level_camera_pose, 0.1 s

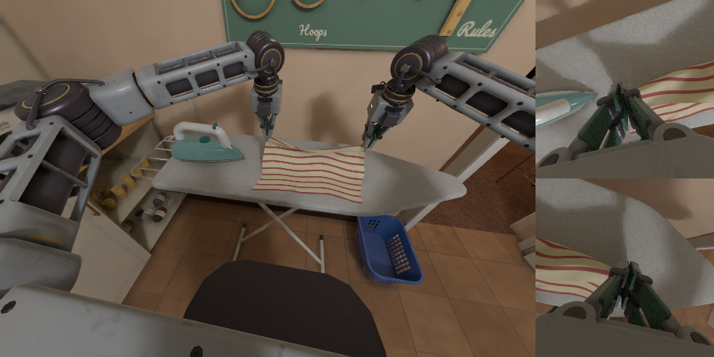R 321 316 489, 4 97 23, 98 0 -17, 2. L 2 316 546, 4 97 23, 99 0 -17, 3. Camera 1345, 0 71 70, 100 0 0
R580579372504597523598500483002 L500579387504597523599500483003

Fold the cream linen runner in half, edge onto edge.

R581586376504597524599500483005 L501586390504597524599500483006
